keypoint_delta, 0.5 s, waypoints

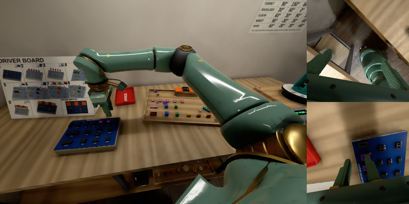R -195 322 322, -1 100 0, 13 1 -99, 30. L -491 177 -37, 0 100 0, 79 0 61, 110. Base. Head -38 40. Camera 413, 0 64 77, 100 0 0

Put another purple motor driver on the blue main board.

R675500596496500498509500500 L501500500499500501499499501 B500500500
